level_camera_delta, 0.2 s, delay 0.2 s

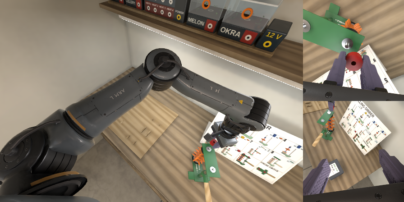R 535 288 -210, -9 69 72, 85 -32 42, 94. L 296 590 208, 0 100 0, -15 0 99, 30. Base. Camera 841, 0 79 61, 100 0 0

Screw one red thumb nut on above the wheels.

R500500500 L497501496500500500488 B500500500
